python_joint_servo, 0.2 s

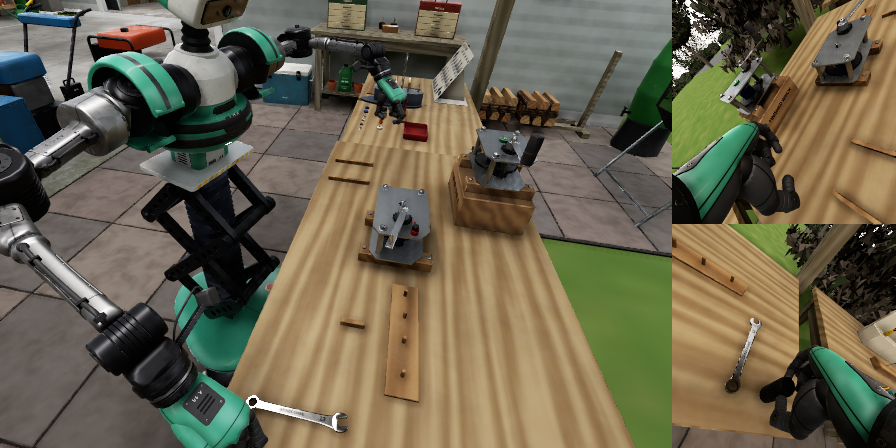R joints 66 83 -70 75 95 -43 -9, 521 -569 897, 0 0 -100, 100 -3 0, 13, tips 18 27 106, 17 65 108, 7 45 63, -10 41 57, -22 41 51. L joints 77 97 -65 118 94 -57 1, 445 375 1023, 0 0 -100, -94 34 0, 21, tips 17 -22 107, 17 -72 108, 6 -44 74, -10 -40 66, -22 -39 59. Torso joints 259. Base. Camera 707 -695 1447, -29 73 -62, 91 41 5
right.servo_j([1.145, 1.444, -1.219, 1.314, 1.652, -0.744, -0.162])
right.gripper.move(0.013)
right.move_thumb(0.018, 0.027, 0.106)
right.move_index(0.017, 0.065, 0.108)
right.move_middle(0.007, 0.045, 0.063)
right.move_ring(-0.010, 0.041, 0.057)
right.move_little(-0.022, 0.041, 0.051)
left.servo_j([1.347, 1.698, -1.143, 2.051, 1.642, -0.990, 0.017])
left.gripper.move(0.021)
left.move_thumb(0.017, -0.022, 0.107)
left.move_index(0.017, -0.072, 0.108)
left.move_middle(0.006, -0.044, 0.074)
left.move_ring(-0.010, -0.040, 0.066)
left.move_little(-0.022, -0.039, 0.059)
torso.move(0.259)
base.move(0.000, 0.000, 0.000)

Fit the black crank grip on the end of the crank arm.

right.servo_j([1.146, 1.444, -1.218, 1.314, 1.651, -0.746, -0.161])
right.gripper.move(0.000)
right.move_thumb(0.018, 0.034, 0.104)
right.move_index(0.018, 0.056, 0.104)
right.move_ring(-0.011, 0.042, 0.056)
right.move_little(-0.021, 0.042, 0.051)
left.servo_j([1.347, 1.697, -1.142, 2.051, 1.641, -0.990, 0.017])
left.move_index(0.016, -0.072, 0.108)
left.move_little(-0.021, -0.039, 0.059)
